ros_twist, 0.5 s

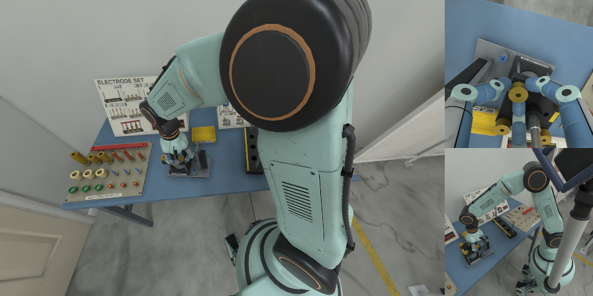R 395 204 1008, -1 0 -100, 59 81 0, 22, tips 0 -20 147, 16 9 147, -17 10 147. Base. Head -24 54. Camera 39 180 1520, 53 -24 -81, -41 -91 0

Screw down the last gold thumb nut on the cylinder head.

twist: {linear: {x: 0.001, y: -0.001, z: 0.000}, angular: {x: 0.00, y: 0.00, z: -0.73}}
gripper: {position: 0.005}
thumb: {thumb_x: 0.000, thumb_y: 0.029, thumb_z: -0.009}
index: {index_x: -0.026, index_y: -0.013, index_z: -0.016}
middle: {middle_x: 0.031, middle_y: -0.020, middle_z: -0.016}
cmd_vel: {linear: {x: 0.000, y: 0.000}, angular: {z: 0.000}}
head: {pan: 0.00, tilt: 0.00}
